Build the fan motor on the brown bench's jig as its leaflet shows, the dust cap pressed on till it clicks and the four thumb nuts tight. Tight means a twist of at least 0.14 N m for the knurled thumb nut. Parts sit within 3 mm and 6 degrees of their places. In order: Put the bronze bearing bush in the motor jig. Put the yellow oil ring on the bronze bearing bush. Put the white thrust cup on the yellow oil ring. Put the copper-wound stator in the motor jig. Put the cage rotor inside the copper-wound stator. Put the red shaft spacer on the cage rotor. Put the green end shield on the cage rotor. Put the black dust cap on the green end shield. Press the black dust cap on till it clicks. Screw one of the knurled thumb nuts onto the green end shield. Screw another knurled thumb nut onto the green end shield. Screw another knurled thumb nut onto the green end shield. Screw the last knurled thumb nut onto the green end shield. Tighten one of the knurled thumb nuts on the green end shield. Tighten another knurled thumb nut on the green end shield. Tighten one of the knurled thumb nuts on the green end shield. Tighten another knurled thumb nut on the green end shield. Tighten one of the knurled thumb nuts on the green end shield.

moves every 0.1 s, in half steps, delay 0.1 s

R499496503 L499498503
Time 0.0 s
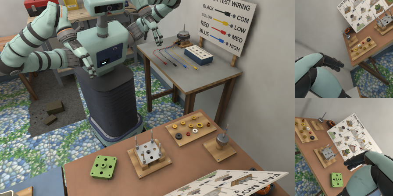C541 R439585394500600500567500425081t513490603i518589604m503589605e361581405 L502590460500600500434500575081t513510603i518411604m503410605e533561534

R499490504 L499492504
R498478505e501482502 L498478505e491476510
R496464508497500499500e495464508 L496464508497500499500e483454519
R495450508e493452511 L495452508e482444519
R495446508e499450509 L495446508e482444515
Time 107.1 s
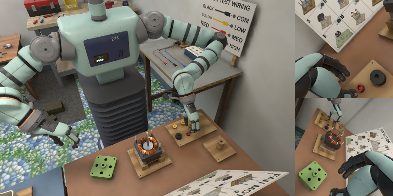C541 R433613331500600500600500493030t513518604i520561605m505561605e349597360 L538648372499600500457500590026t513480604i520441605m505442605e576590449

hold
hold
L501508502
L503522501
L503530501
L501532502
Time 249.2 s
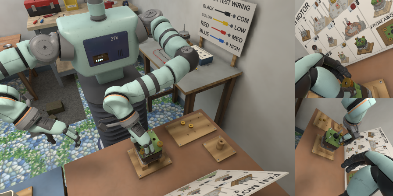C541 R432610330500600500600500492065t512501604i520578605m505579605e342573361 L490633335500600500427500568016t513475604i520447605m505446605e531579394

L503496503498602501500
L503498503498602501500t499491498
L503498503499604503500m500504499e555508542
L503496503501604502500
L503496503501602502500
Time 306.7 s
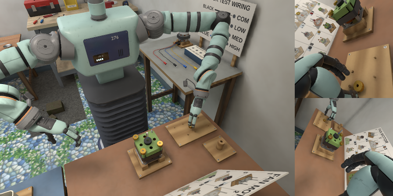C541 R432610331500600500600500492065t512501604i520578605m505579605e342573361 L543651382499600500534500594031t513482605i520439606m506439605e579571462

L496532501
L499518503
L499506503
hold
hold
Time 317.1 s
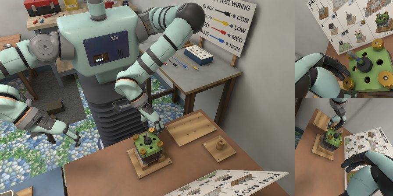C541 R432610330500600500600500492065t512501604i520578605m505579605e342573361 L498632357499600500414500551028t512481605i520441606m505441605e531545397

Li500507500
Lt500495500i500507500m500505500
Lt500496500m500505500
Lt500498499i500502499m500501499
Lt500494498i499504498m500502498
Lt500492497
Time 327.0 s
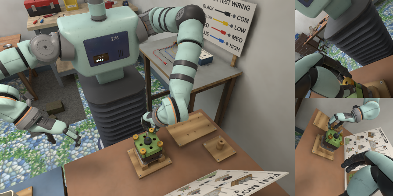C541 R432610331500600500600500492065t512501604i520578605m505579605e342573361 L498632358500600501580500440011t514472604i520449605m505449605e532546397

L501498502498444501500t499502500i500498500m500497500
L501498502498412501500t499502500i500497500m500497500
L501496504500398500500t499506500i500494500m500495500
L502496506500396500500t499507500i500494500m500495500
L499496504498396501500i500496500
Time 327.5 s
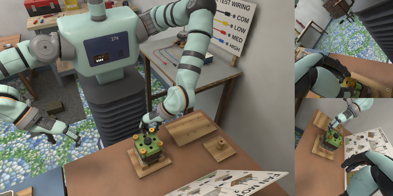C541 R432610330500600500600500492065t512501604i520578605m505579605e342573361 L497633357501600501600499506021t513477605i520443605m505444605e541540404

L499496503498396501500t500502500
L501496502498396501500
L503496503500394500500
L501498504500394500500
L503498503498396501500
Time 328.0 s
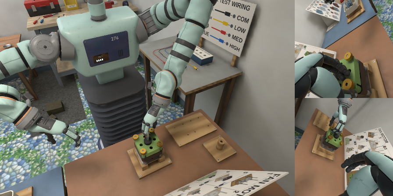C541 R432610331500600500600500492065t512501604i520578605m505579605e342573361 L496632357499600501549500587027t513481605i520441605m507441605e543531410

L512498498498394501500e454496472
L511502494501394502500m499497501e438498463
L501500497500394500500
L496498506501396497500
L494494506501396497500
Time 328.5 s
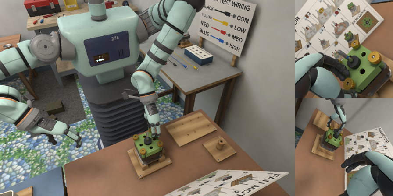C541 R433610330500600500600500492065t512501604i520578605m505579605e343573361 L498633357498600500462500592028t513481605i520441605m505441605e530531403

L496496506499402498500
L499496503499440498500
L501498502
L503500501500498500500
hold
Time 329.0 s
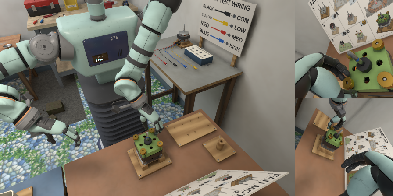C541 R432610330500600500600500492065t512501604i520578605m505579605e343573361 L498632357500600499413500549028t513481605i520441605m506440606e513530398

L499496503500500500500t500497500i500502500m500504500
Lt500495500i500504500m500506500
Lt500495500i500504500
Lt500495500i500504500m500506499
Lt500496500i500504500m500501499
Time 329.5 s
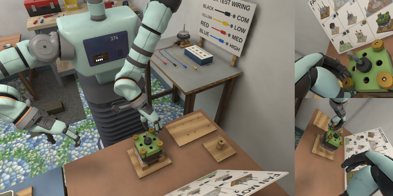C541 R432610330500600500600500492065t512501604i520578605m505579605e342573361 L498632357500600499413500549019t513476605i520444605m506445606e512530398

Lt500498500i500504500
Lt500497499i499500500m500502499
Lt500493498i499501499m500505499
L501498504500508500500t500496498i499500499m500504499
L503498503500546500500t500495498i500501499
L503498503500586500500t500494499i500502500m500504499
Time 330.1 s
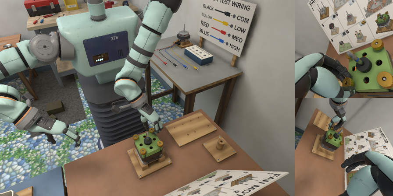C541 R432610330500600500600500492065t512501604i520578605m505579605e342573361 L498632357500600499414500551016t513474604i520447605m506446605e513530398

L501498504500602500500t500492498i500502500e613522525
L501498504501606502500t499491498i500502500
L503498501499608503500t499491497i500503499m499505498
L501498502498608501500t499490497
L501498502498608501500
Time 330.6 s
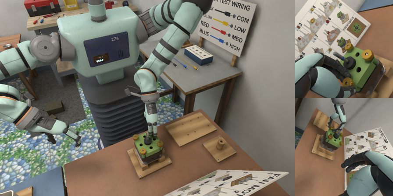C541 R432610331500600500600500492065t512501604i520578605m505579605e342573361 L497632357500600500490500599015t514475604i520447605m506447605e540534406

L503498501501608502500
L502496499501608502500
L500496500499608503500t499492498i499503500m500505499e465488481
L502496499501608502500
L502496499502608499500m500503499e473526465
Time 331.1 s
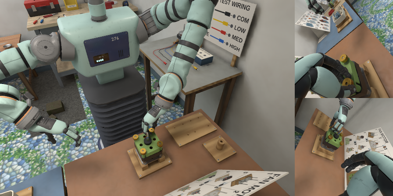C541 R432610331500600500600500492065t512501604i520578605m505579605e342573361 L497632358500600499580501560012t515473604i520449604m505449605e543533410

L500496500500608500500e488548466
L501498502500608500500t497490497i500502499
Re502504499 L500498500500608500500e470558458
L500498500499600498500
L498498501501560497500
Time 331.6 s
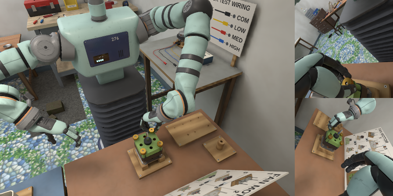C541 R432610330500600500600500492065t512501604i520578605m505579605e342573361 L498632358500600500592500461012t516473604i520448605m505448605e537543400

L496498501502520499500
hold
hold
L499498503t497494498
L499498503500498500500t499498500i500501500m500501500
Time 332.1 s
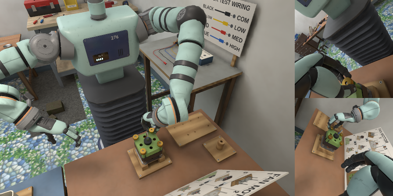C541 R432610331500600500600500492065t512501604i520578605m505579605e342573361 L498632358500600501579500438012t516472604i520448605m505448605e532546397

L499498503500490500500t500501500i500499500m500499500
L499498503498476501500t500501500i500498500m500498500
L499498503498444501500t500501500i500497500m500498500
L501498504500412500500t500502500i500497500m500497500
L501498504500398500500t499505500i500495500m500495500
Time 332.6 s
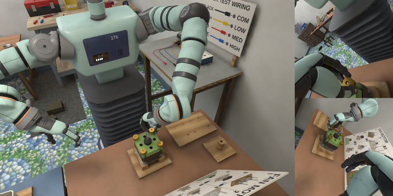C541 R432610330500600500600500492065t512501604i520578605m505579605e342573361 L497633358500600500591500458017t516475605i520446605m505446605e537544400

L499496504500396500500t498505499
L499494504499396503500t498504500
L501496502498396501500t498502500
L501496502498396501500m501499500
L501496502498394501500t499500500
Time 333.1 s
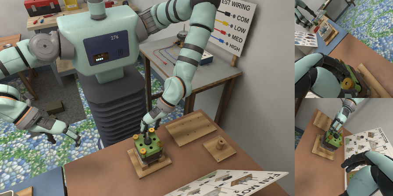C541 R432610331500600500600500492065t512501604i520578605m505579605e342573361 L497633357500600501585500553027t514481604i520441605m505442605e544534409

L501498504500394500500
L503498503500396500500
L508498497500396500500e447494472
L503500497500396500500m499498500e449508465
L501498502499396498500e447514464
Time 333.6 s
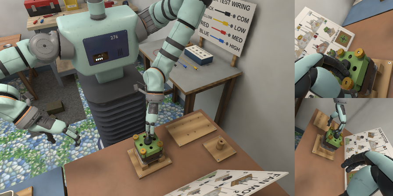C541 R432610331500600500600500492065t512501604i520578605m505579605e343574361 L498632357499600500501500600027t513481604i520441605m506441605e537530407

L500496506501396497500
L498496505501396497500
L495496504499402498500m500501500
L497498503499440498500
L498498501500480500500
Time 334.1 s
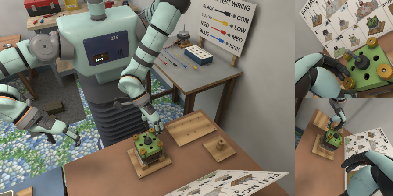C541 R432610331500600500600500492065t512501604i520578605m505579605e342573361 L498633358499600500423500563028t513481604i520441605m505440605e517531399

hold
hold
hold
hold
hold
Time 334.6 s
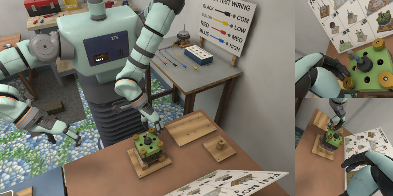C541 R432610331500600500600500492065t512501604i520578605m505579605e342573361 L498633358500600500413500549027t513481604i520441605m505441605e514531398

hold
hold
L501496504t500497500i500502500m500502500
L501496504t500495500i500504500m500505500
hold
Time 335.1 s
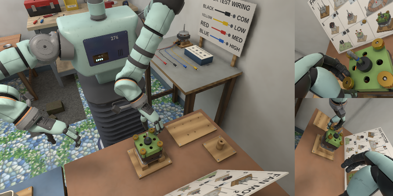C541 R432610330500600500600500492065t512501604i520578605m505579605e342573361 L498632358500600500413500549025t513480604i520442605m505442605e514531398

Lt500496500i500504500m500505500
Lt500496500i500504500m500504500
Li500504500m500501500
L501498502500508500500t500499499i499500500m500501499
L501498502500546500500t500495498i499501499m500503498
L501498504500586500500t500491497i499503499m500505498
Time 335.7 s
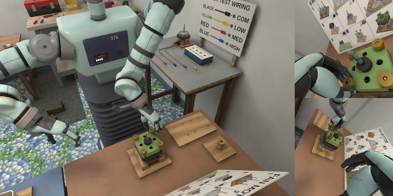C541 R432610330500600500600500492065t512501604i520578605m505579605e342573361 L498632357500600500414500551017t513476605i520446605m505446605e515531398

L503498503500602500500
L503498503498606501500t500491498i500504499
L501498504499608503500e600520542
L501498502501608502500m500504499
L501496502500608500500
